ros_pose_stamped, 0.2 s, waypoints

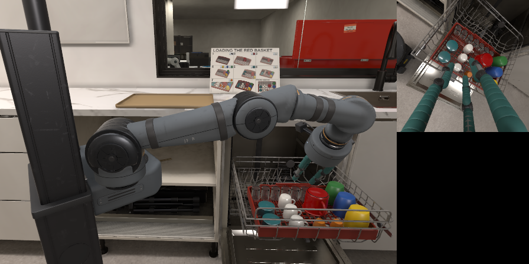R 561 -267 573, 31 46 -83, 67 51 53, 45. Base. Camera -113 -624 958, 55 77 -33, 81 -58 0
pose: {position: {x: 0.5613, y: -0.2672, z: 0.5732}, orientation: {x: 0.403, y: 0.868, z: 0.286, w: 0.047}}
gripper: {position: 0.0446}
base: {forward: 0.0000, left: 0.0000, turn_left: 0.000}

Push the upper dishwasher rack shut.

pose: {position: {x: 0.5513, y: -0.2818, z: 0.5620}, orientation: {x: 0.410, y: 0.866, z: 0.281, w: 0.044}}
